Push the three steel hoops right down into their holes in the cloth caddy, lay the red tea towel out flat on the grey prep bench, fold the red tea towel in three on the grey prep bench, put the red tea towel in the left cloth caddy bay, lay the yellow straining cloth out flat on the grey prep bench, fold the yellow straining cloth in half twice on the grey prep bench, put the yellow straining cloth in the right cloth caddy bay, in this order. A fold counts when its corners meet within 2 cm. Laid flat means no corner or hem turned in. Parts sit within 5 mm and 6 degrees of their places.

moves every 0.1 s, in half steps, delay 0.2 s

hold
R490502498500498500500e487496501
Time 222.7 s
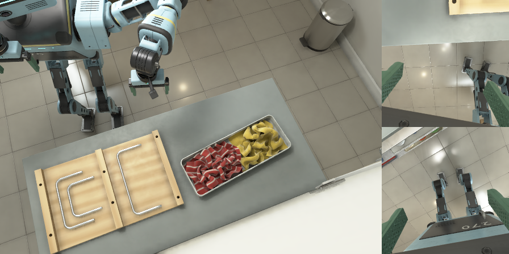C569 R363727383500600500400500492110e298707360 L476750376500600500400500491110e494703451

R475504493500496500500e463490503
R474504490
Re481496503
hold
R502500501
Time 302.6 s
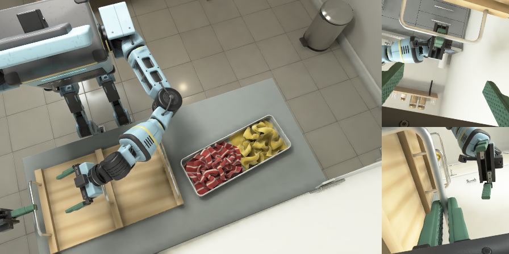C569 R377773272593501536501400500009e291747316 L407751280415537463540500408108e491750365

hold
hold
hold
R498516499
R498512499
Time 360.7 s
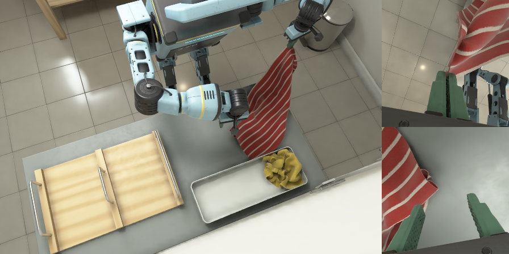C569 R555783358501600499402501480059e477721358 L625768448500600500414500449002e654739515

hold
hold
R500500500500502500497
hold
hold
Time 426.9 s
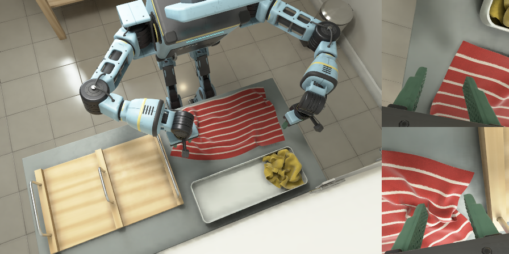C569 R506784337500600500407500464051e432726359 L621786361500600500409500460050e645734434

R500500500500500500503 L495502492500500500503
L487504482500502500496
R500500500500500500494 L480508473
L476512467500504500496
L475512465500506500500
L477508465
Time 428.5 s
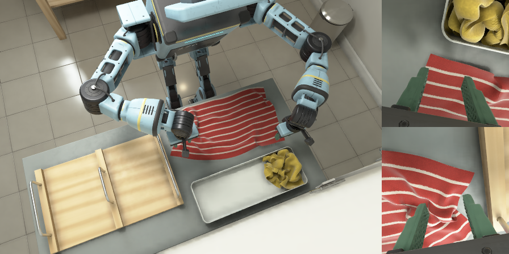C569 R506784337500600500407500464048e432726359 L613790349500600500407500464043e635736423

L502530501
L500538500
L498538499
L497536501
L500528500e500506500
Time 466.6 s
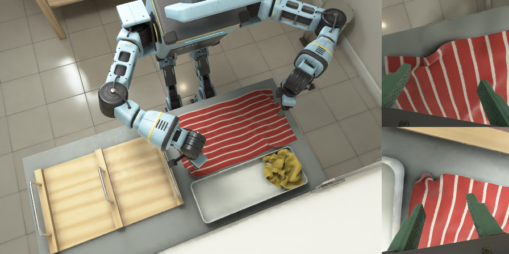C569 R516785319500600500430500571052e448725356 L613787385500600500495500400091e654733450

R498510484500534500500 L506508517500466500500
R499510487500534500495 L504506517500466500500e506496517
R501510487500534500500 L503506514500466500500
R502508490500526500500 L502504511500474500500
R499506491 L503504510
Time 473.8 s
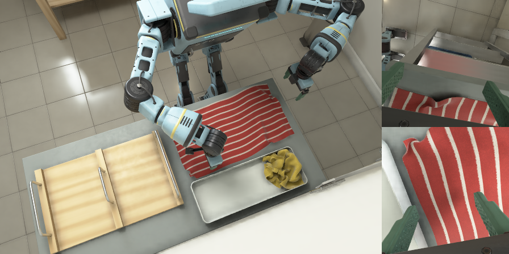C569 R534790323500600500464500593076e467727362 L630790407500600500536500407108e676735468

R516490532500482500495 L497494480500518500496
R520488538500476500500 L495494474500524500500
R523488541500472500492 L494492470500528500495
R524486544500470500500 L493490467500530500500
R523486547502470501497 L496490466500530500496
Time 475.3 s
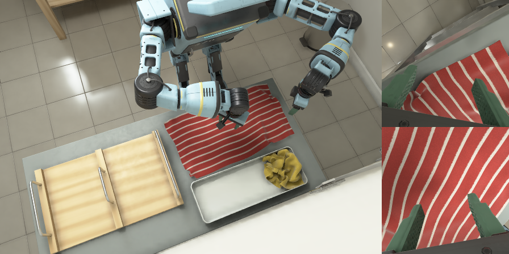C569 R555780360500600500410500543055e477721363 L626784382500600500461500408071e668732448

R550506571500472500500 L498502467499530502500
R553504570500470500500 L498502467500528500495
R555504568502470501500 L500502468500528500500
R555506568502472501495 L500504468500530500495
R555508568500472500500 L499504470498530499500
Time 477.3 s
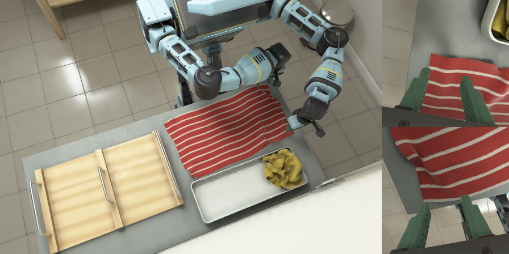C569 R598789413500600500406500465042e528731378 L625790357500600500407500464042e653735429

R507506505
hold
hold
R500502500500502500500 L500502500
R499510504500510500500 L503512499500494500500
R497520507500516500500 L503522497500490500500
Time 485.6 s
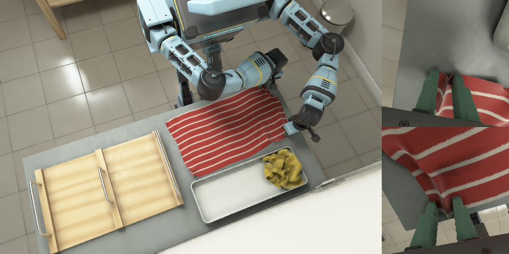C569 R600803416500600500404500473021e532738380 L625803356500600500409500459019e652742428

R501504498502500501495 L502504501500500500495
hold
R500504500500500500500
hold
hold
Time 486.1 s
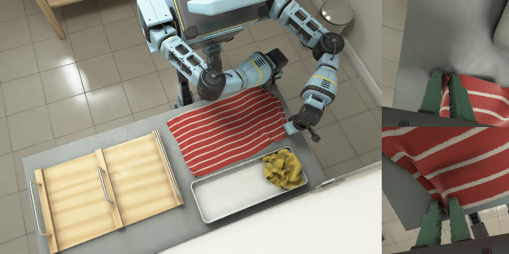C569 R600803416500600500404500473012e532739380 L625803356500600499409499459011e652742428

R500504500500500500497 L500504500503500499497
R500504500500500500497 L500504500503500499497
R499504497500500500497 L500504500500500500497
hold
R500504500500500500506 L502504501500500500506
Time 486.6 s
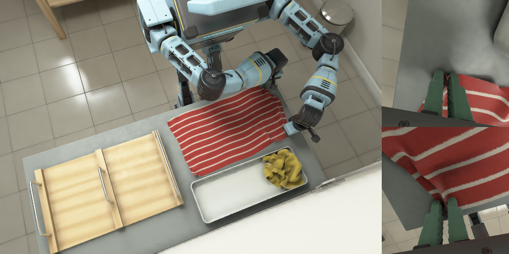C569 R600803416500600500404500473004e532738380 L625803356500600500409500459003e652742428

hold
hold
R500504500501500503497
hold
R500504500500500500506
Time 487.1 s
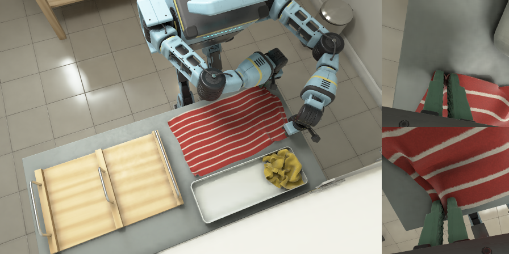C569 R600803416500600500404500473008e532738380 L625803356500600500409500459007e652742428

hold
hold
R499504497500500500497
hold
R500504500500500500506 L500504500500500500497
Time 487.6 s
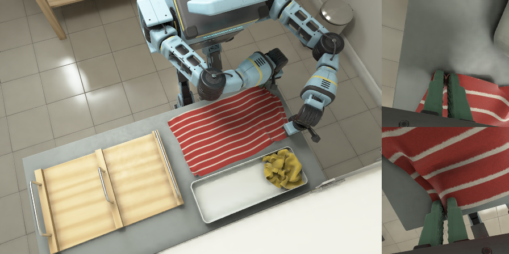C569 R600803416500600500404500473008e532738380 L625803356500600500409500459007e652742428

hold
L499504502502500501506
R499504497502500501497
L500504500
R500504500 L500504500500500500497
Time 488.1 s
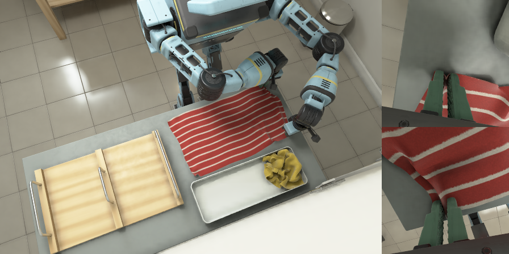C569 R600803416500600500404500473008e532738380 L625803356500600500409500459008e652742428

R500504500499500502506
hold
R500504500500500500500 L500504500500500500506
hold
R500504500500500500497
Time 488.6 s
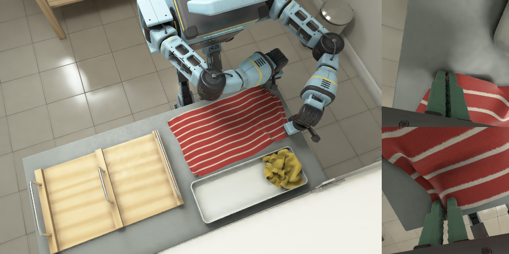C569 R600803416500600500404500473008e532739380 L625803356500600500409500459003e652742428

hold
hold
R500504500500500500506
hold
hold
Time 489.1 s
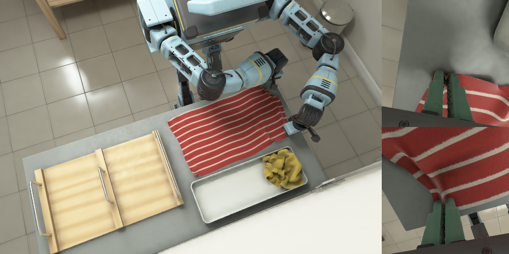C569 R600803416500600500404500473003e532738380 L625803356500600500409500459007e652742428

R498504499500500500497
hold
hold
R501504498501500503506
hold
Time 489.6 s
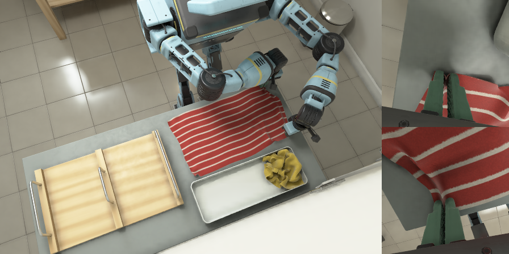C569 R600803416501600500404500473003e532738380 L625803356500600500409500459007e652742428

R500504500500500500500
R500504500500500500497
hold
hold
R500504500500500500506
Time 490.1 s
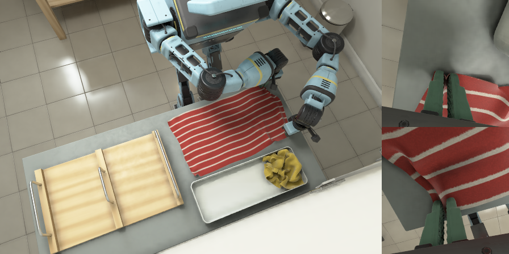C569 R600803416500600500404500473003e532738380 L625803356500600500409500459007e652742428

hold
hold
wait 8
R500504500500500500495 L500504500500500500495
hold
hold
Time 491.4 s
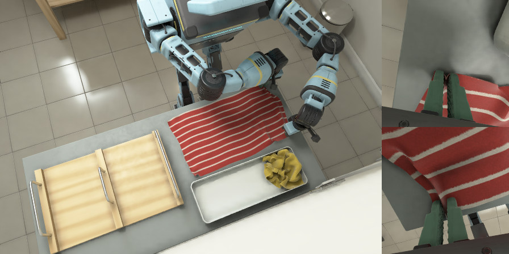C569 R600803416500600500404500473008e532738381 L625803356500600500409500459007e652742428

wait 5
R501498498502498501500 L500500500
R501492498502496501500 L500494500502502501500
R501486496500494500500 L499486497500504500500
R501480496498492499500 L500478496500506500500
R501478498500490500500 L501478498500506500500
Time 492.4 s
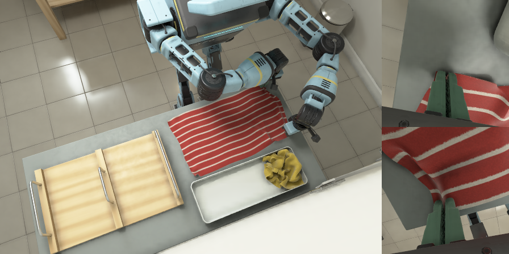C569 R600803416500600500404500472003e532738380 L625803356500600500409500459002e652742428

R501480498500492500500 L501480498500506500500
R501486496500496500500 L501488498
hold
R500500500
hold
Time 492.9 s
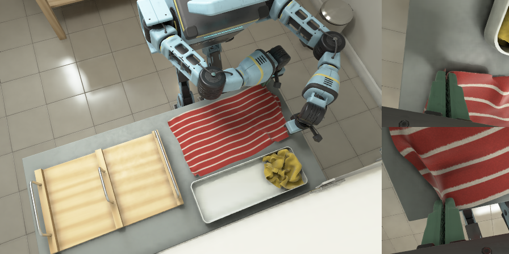C569 R601797415500600500406500465003e532736380 L625797355500600500407500464002e652740427

hold
L502500494
R502500501 L504500491
R503500499 L503502486
L503502486
L503500486
L504500489
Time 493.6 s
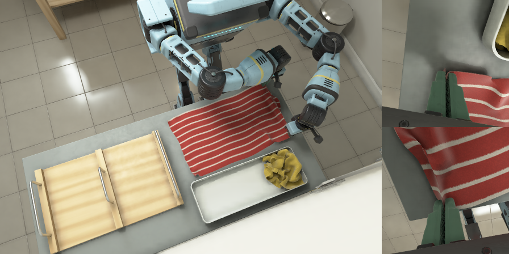C569 R601797415500600500406500465003e532736380 L626797353500600500407500464002e651740426

L505500493
hold
hold
hold
L500500494
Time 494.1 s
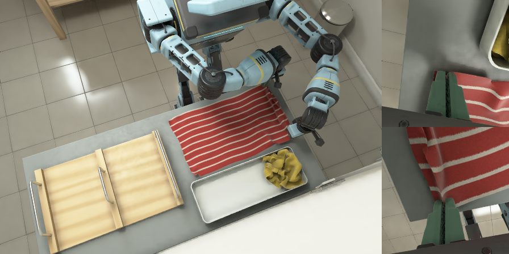C569 R601797415500600500406500465003e532736380 L627798351499600500407500464002e649740425

L502500490
L504498491
L505498491
hold
hold
hold
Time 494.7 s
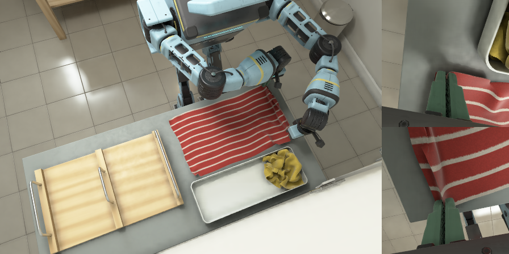C569 R601797414500600499406500465003e532735380 L627797350499600501407500464002e647741424

hold
R497500507 L503500493
R496500509 L504500489
L506498490
L508498490
R498502512504498501500 L506498490
hold
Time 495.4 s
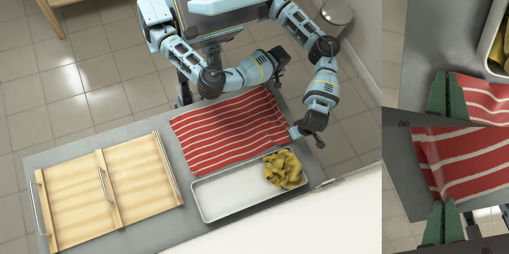C569 R601797414501600499406500465003e532735380 L627798349499600501407500464002e646741423

hold
hold
R496498511 L503496499494500498500
R495494509502498501500 L499494504493500497500
R495490507498498499500 L496488505493498497500e515486512
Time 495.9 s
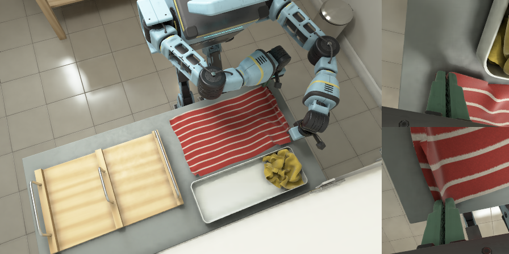C569 R601797414501600498406500465003e532735380 L627798348499600502406500465002e646741422

R495486502496500499500 L494484504491498496500
R490482498491500496500 L492480503485500494500
R487478495483500494500 L489478502481500493500
R485472494479500492500 L486472497479500492500
R485470494478500491500 L483468494478500491500
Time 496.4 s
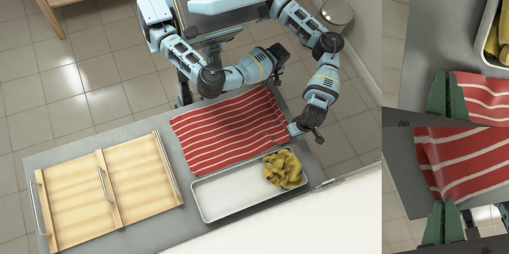C569 R600795414502600496406500465003e531732380 L626795350502600496407500464002e650738426

R485470494478500491500 L484470492478500491500
R486472492479500494500 L484472492479500494500
R488476493479500494500 L488474493479500494500
R490480494481500493500e499484504 L490478494479500492500
R491484496487500495500 L491484496487500495500e503486503
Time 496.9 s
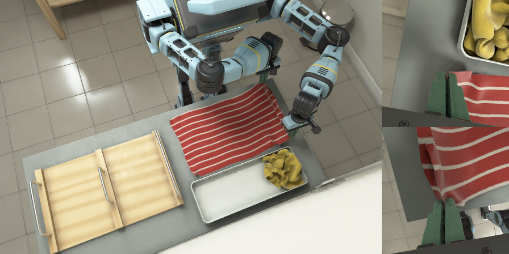C569 R596787412510597476407500465003e529723380 L622787349509597476407500464002e654734430

R492486499 L493488497
L497490497
hold
hold
hold
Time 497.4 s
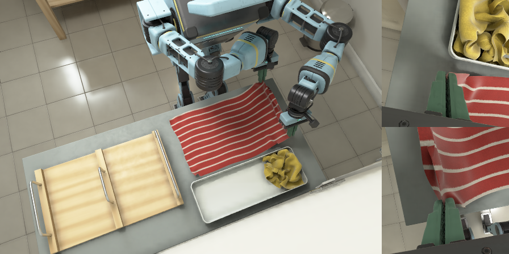C569 R594782411513593465406500465003e528719381 L619782348513593465407500464002e655732431

hold
R493496497 L493498495
R485492494 L488496493
R480490490 L483494489
R476490491 L479492488
R472490489 L475490486
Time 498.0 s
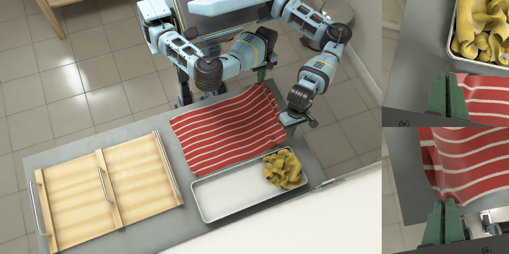C569 R592782410513593465406500465003e527719380 L618782347513593465407500464002e654731430

R468488488 L472490485
R467490485 L468492483
R463492484502500501500 L462494483
R459496484 L460496482
R457498483504500501500 L458498482e464492476
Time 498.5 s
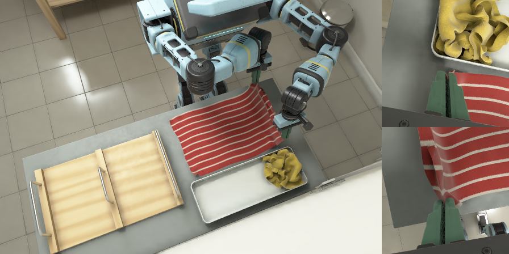C569 R585779407514592464406500465003e520717375 L612779344513593465407500464002e649730425

R456502481e455506476 L457502479
R456506481504500501500 L457504477
R455510483 L459510480
R455508483503500503500 L460506480
R457514483 L460514482
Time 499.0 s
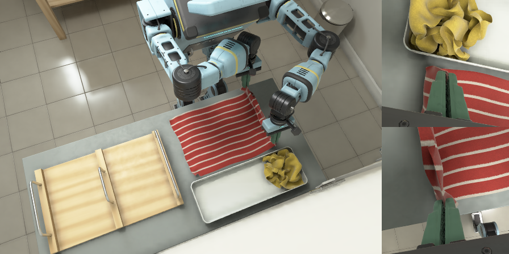C569 R573779401513594467407500465003e508718369 L599779339513593466407500464002e639730419

R457516483504500501500 L459518480
R459518484504500501500 L460520480e460504480
R461522485 L462522481
R460522487502500501500 L464522482
R460522487504500501500 L465526484
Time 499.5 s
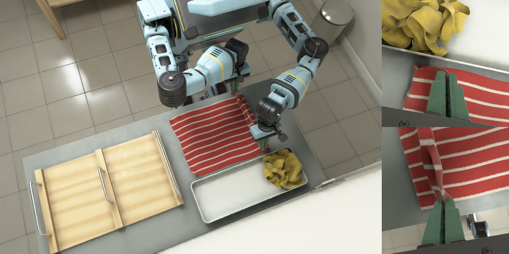C569 R561782397512595470407500464003e496721365 L588783334513593466407500464002e629732413

R465524486 L465524484
R468526488504500501500 L468524488
R469526490 L474524490
R474526490 L478524490
R478524491502500501500 L478524490
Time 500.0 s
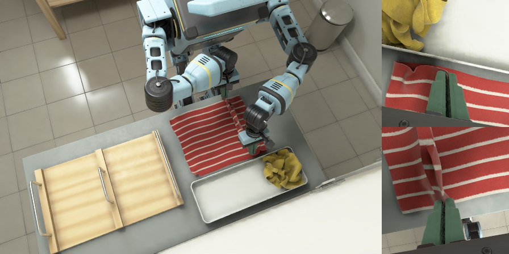C569 R551789393511595472407500464003e484726362 L578789330513593466407500464002e619736409

R479522494 L478522490
R481520495504500501500 L482518491
R483518494 L483516494
R485514494 L490514494
R489512496e489498500 L491512495
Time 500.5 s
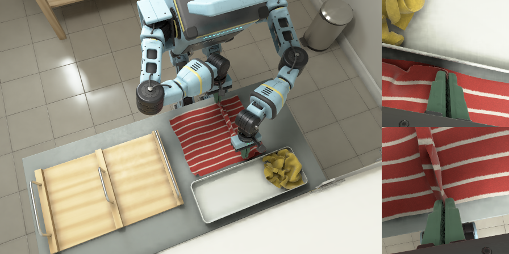C569 R545795390510596474407501464003e477730361 L572795327513593465407500464002e612740407

R494506498 Le490498498
hold
L501498496
R500504500
hold
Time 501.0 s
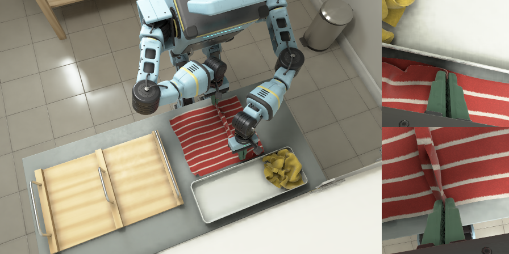C569 R543797389510596474407501464003e474730361 L570797326513593465407500464002e609740407

hold
R496500500499500502514 L494498498498500499515
R490500498499500502526 L489498496500500500526
R488500493 L484500496
R486500492500500500524 L482500495500500500523
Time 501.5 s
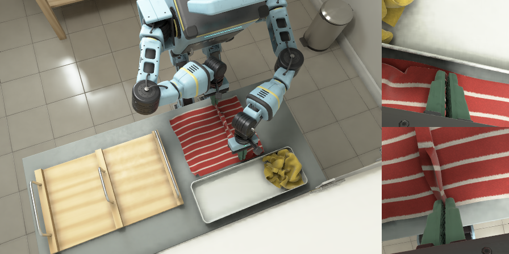C569 R542798389510596474407500464009e474730361 L570798326513593465407500464010e608740407

R483500494 L481500495
R481500493500500500524 L481502495500500500524
R480500490 L481502493
R479500492500500500517 L482500491500500500516
R483498494 L484498492
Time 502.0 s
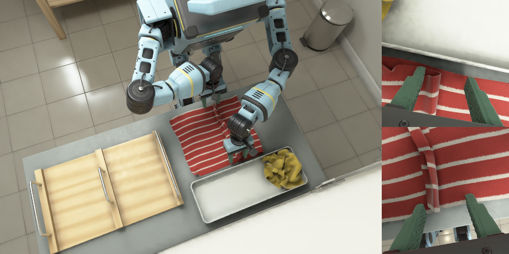C569 R538798388510596474407500464061e468730362 L565798325513593465407500464061e603741406

R488498493 L487500495
L493500497
hold
hold
hold
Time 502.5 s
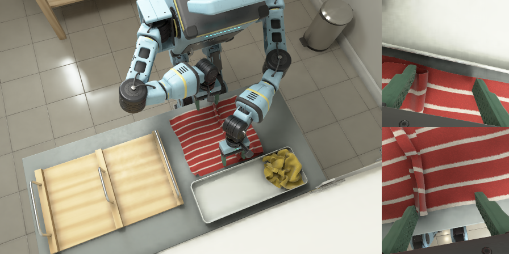C569 R534797386510596474407500464078e463730363 L561798323513593466407500464077e597742406

R506498500503500510500 L512498513495500507500
R515498501506502517503 L522496528492500514503
R520504503509502514500 L528500528493500519500
R518512505512500509493 L522506521494500521493e579504513
R509514504511500504500 L510508512495500518500
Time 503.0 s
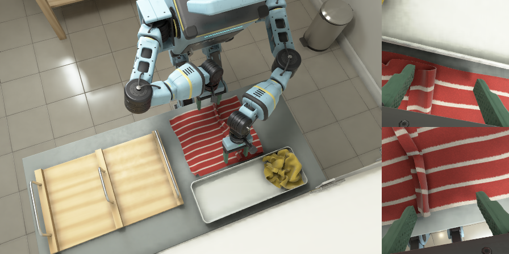C569 R536797386502597477407494465081e467729362 L564797326507592462407492464080e607741407

R504510500507500503491 L502506505495500513492
R501504498506500502500 L494500500496500509500
R496504500506502502496 L489502496500500506496
R490502498506502502500 L481500493498500506500
R484502496504500501494 L476500491498500506494
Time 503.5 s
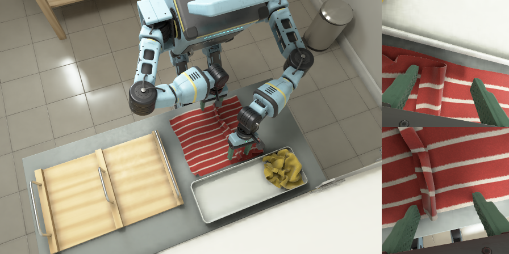C569 R538800386498599485407493465068e471732361 L566798328495591458409478465068e620743409

R481500493504500501500 L476498491499500504500
R481500493504500501494 L478496491499500504494
R479500492504500501500 L480496490499500504500
R479502494506500502494 L482498491499500504494
R479502492 L482500491499500504500
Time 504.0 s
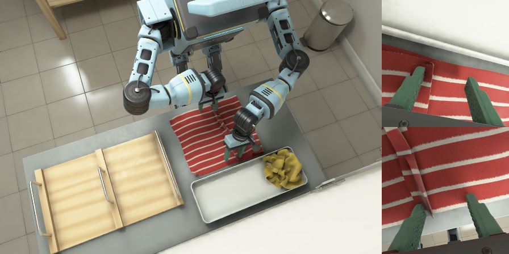C569 R534800385496599489407493465056e466732362 L560798326491590457410474465056e616745408

R481500493504500501494 L480502490498500506494
R479502492504500501500 L480500490
R478502491504500501496 L480500490499500504496
R477500493 L478500491
R477498493502500501500 L478502491
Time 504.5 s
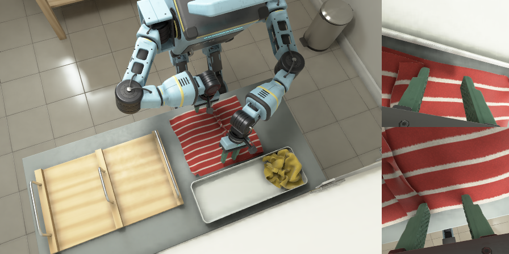C569 R528800383495600493407493464044e459733363 L555798324488589456411470465044e611746407

R483498494 L479500492
R488498493 L485498494
R490488494e487486506 L491488496
R489474496 L496474499
R486456497 L499454504e506470500
